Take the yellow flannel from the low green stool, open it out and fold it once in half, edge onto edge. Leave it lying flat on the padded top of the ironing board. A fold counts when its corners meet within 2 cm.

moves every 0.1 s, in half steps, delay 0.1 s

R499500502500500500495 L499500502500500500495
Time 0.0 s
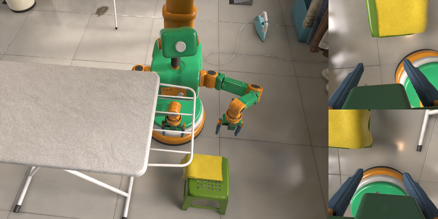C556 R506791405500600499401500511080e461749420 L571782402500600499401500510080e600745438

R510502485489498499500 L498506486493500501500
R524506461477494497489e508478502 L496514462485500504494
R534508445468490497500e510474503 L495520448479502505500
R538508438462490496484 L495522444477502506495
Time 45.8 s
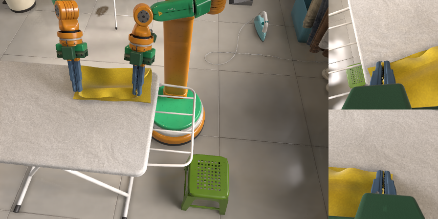C556 R427662376498584445400500503003e412598455 L474663374487589455404500527003e531606416

hold
hold
hold
R503504504 L505502503
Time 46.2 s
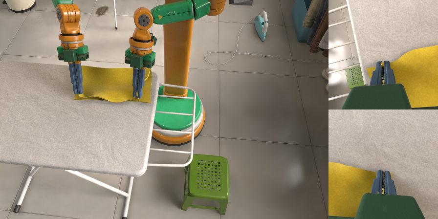C556 R427664376498583444400500503003e412598455 L474665373487589455404500527003e531607416

R502510505500500500515 L508506502500500500514
R503510504500500500511 L506508501500500500511
R501506503500500500520 L505506503500500500522
R498502504 L507504504
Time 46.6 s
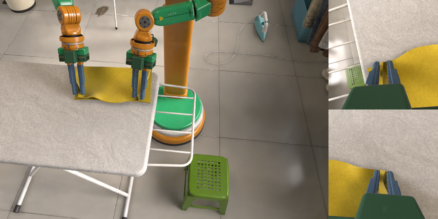C556 R427666376498583444400500503016e412599455 L475666373487589455404500527015e531608416

R496502504500500500514 L510502503500500500514
R491502504 L515502501
R485500504 L520502501
R483498503 L522500500
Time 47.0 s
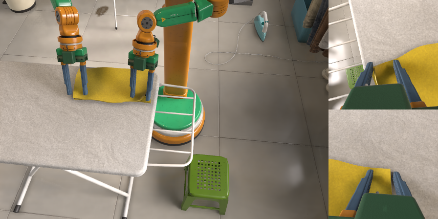C556 R425667377499583444400500503040e411599456 L477667373487589455404500527040e533609416

R483496503 L522496500
R485486504 L522486500
R487476504 L520476501
R494464504 L513464502e510476494
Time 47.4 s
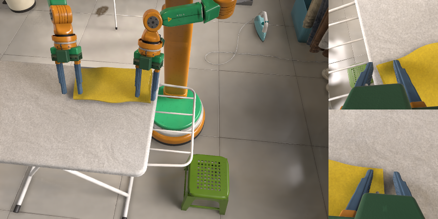C556 R421665377499583444400500503040e411599457 L481665373487588455404500527040e538608414

R499456502 L505456503
R502468501 L504470502
L503488504
hold
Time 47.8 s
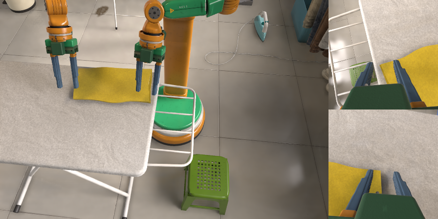C556 R420658377498583445400500503040e410597459 L482658373487588455404500527040e539604413

L502500501
hold
R503498504
R504498509500500500494 L502500510500500500494
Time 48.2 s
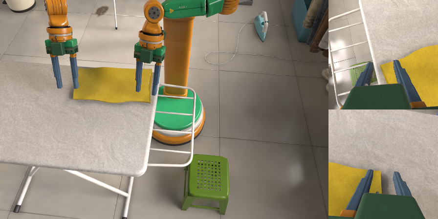C556 R420658377498583445400500503040e410597459 L482658373487589455404500527040e539604413

R513500533509500500500 L498500535504500500500
R521502560518500500493 L495502564508500497500
R527502576522500500494 L491502580511500496493
R528502579522500500492 L490502582513500496500
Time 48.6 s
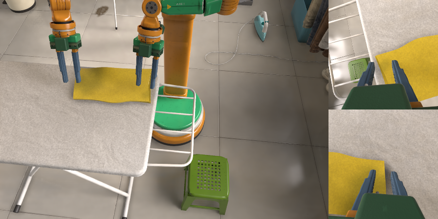C556 R423659385498587451400500503028e410597462 L481659381488590458404500527027e539604413

R527504576523500498500 L491506580513500496495
R523508565521500499500 L492510570513502497500
R516518544514500498500 L497518546e489502504
R511526523 L501524525504500500500e496506503
